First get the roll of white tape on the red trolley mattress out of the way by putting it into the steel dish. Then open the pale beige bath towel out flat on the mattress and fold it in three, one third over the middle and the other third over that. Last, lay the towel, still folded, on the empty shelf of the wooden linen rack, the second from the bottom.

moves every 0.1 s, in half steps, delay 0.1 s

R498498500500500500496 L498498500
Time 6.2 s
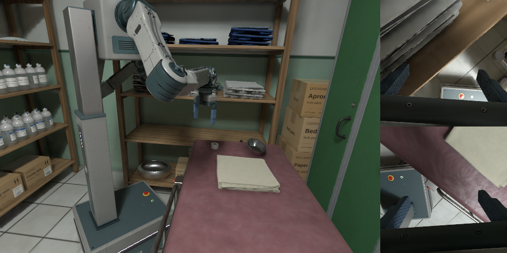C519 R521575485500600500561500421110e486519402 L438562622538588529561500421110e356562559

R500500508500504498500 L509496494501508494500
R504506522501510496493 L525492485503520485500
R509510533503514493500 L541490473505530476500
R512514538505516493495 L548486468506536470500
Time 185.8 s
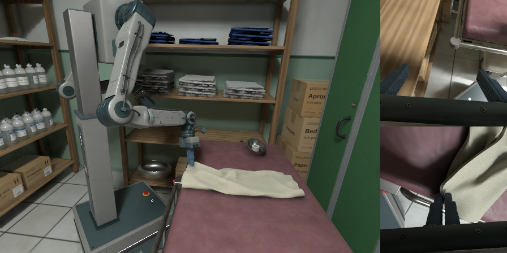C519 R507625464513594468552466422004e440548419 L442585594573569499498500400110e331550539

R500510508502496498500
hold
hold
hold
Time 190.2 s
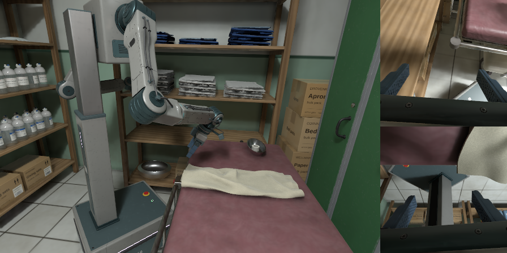C519 R504613475450586506495504400090e470540411 L442585594573568499498500400110e331550539

R546518397497508515504
R548518394497508515500
R545520399497508513500
R534526417496506511500
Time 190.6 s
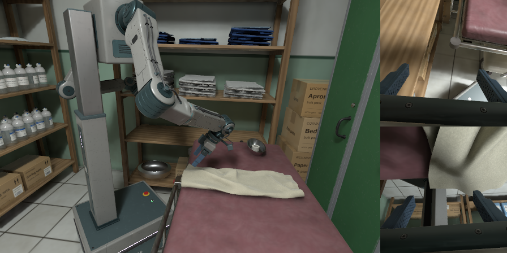C519 R511616459443582507491502400094e477533406 L442585593573569499498500400110e331550539

R522536436497504507500
R510548457
R500552471
R499538484
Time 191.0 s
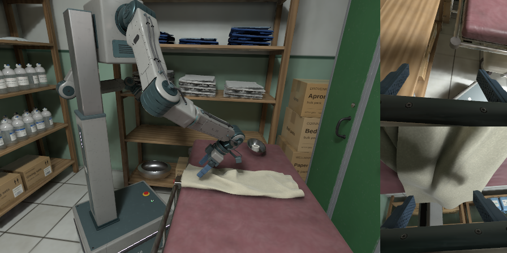C519 R516622447439579508487500401094e480533408 L442585594573569499498500400110e331550539

R496520493
hold
hold
hold
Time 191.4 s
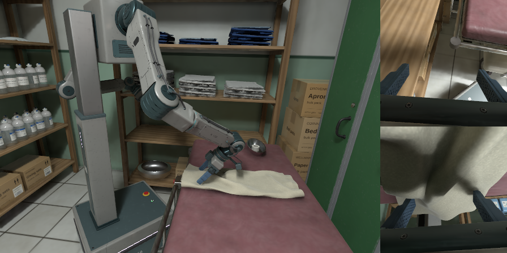C519 R516627445439579508487500401094e479536410 L442585594573568499498500400110e331550539

hold
R498500500
hold
R498502502
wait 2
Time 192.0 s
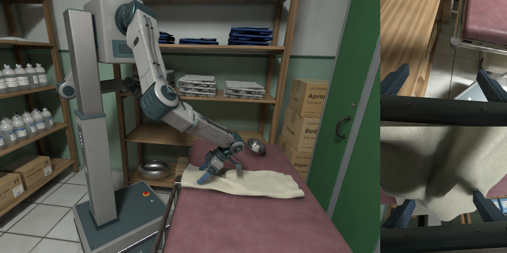C519 R516627445439579508488500401094e479536410 L442585594573568499498500400110e331550539

R498500500500500500490
hold
R500500500
R500502500500500500496
hold
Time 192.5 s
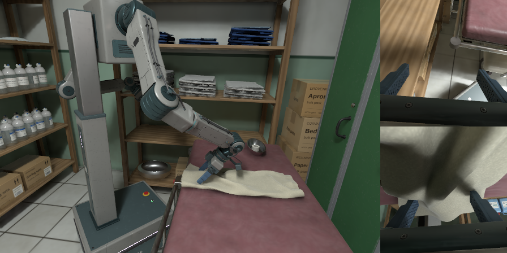C519 R516627445439579508488500401084e479536411 L442585594573568499498500400110e331550539

hold
R498500500500500500490
hold
R498502500500500500497
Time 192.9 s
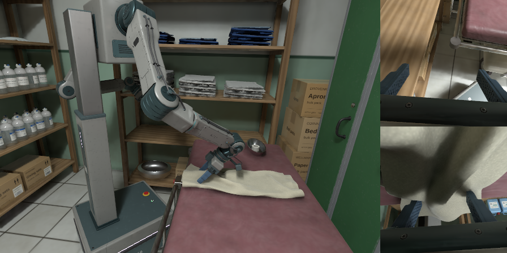C519 R516628445439579508488500401071e479537411 L442585594573568499498500400110e331550539

hold
R498502500500500500490
hold
hold
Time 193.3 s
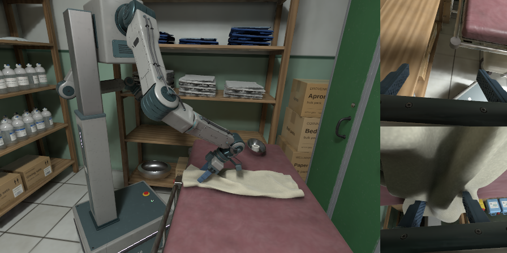C519 R516628445439579508488500401059e479537411 L442585594573568499498500400110e331550539

R498502500
hold
hold
R498502500500500498490
R498502500500500498490
R498502500500500500490
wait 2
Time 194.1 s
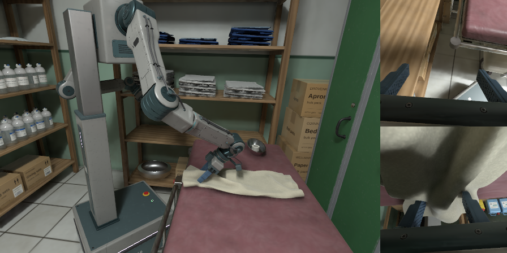C519 R516628445439579508488500401059e479537412 L442585594573568499498500400110e331550539

hold
hold
R498504500
R498502500500500498496
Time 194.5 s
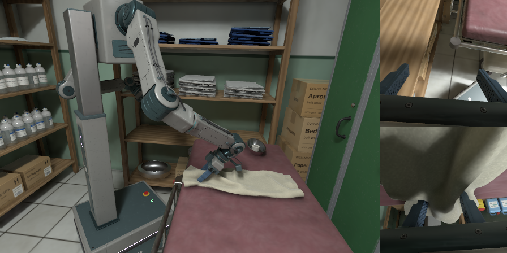C519 R516628445438578508488500401049e479537412 L442585594573568499498500400110e331550539

hold
R498502498500500498490
hold
R498504498500502500497
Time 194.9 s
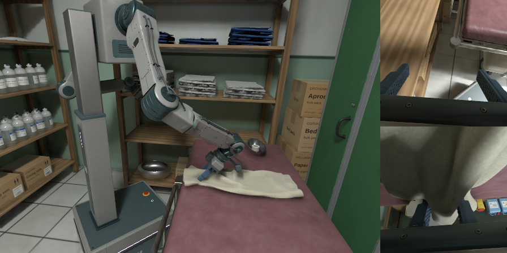C519 R516628445439579508488500401036e479537412 L442585594573568499498500400110e331550539

hold
R498502500500500500490
hold
R498504500500500498497
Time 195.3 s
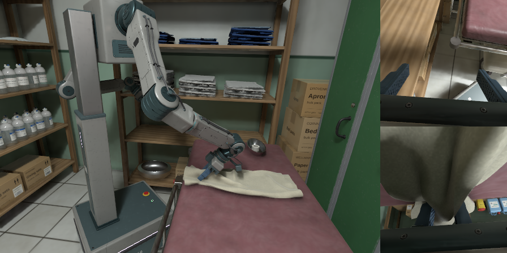C519 R516628445438578508487500401025e479537412 L442585594573568499498500400110e331550539

hold
R496502501500500498490
R498502500500500500490
R498504500500500500491
